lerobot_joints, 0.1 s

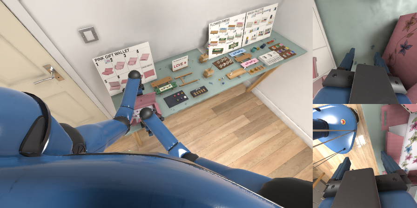R joints -52 13 81 0 -95 -69, 346 126 13, -2 -1 -100, 85 52 -2, 94. L joints 5 21 76 0 -95 -64, 567 259 48, 2 1 -100, -85 -52 -2, 60. Torso joints 736. Base. Head 13 61. Camera 96 16 843, 47 11 -88, 22 -97 0
{"right_j1.pos": -52.0, "right_j2.pos": 12.9, "right_j3.pos": 80.6, "right_j4.pos": 0.4, "right_j5.pos": -94.6, "right_j6.pos": -69.2, "right_grip.pos": 100, "left_j1.pos": 4.9, "left_j2.pos": 20.8, "left_j3.pos": 75.6, "left_j4.pos": -0.3, "left_j5.pos": -95.3, "left_j6.pos": -63.7, "left_grip.pos": 64, "t1.pos": 735.6, "forward.pos": 0.0, "left.pos": 0.0, "turn_left.pos": 0.0, "pan.pos": 12.9, "tilt.pos": 61.0}

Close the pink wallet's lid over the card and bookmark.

{"right_j1.pos": -52.0, "right_j2.pos": 12.9, "right_j3.pos": 80.6, "right_j4.pos": 0.4, "right_j5.pos": -94.5, "right_j6.pos": -69.2, "right_grip.pos": 100, "left_j1.pos": 4.9, "left_j2.pos": 21.0, "left_j3.pos": 82.8, "left_j4.pos": -1.0, "left_j5.pos": -101.4, "left_j6.pos": -63.8, "left_grip.pos": 64, "t1.pos": 735.6, "forward.pos": 0.0, "left.pos": 0.0, "turn_left.pos": 0.0, "pan.pos": 12.8, "tilt.pos": 60.9}
